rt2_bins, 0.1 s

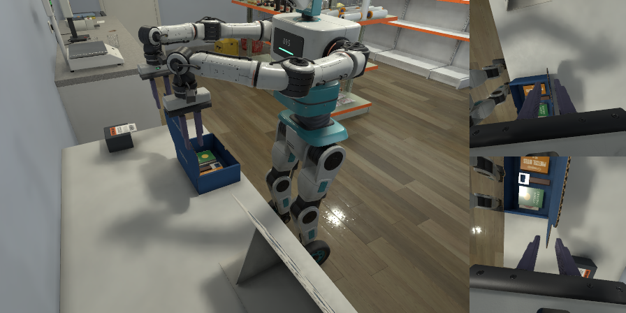R 613 -131 1033, -3 0 -100, 100 7 -3, 36. L 588 203 1035, -4 0 -100, 100 7 -4, 30. Base. Camera 761 954 1522, -31 -75 -58, -92 39 -1

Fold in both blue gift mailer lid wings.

0 128 128 121 128 129 128 184 128 128 122 128 128 128 195 128 128 128
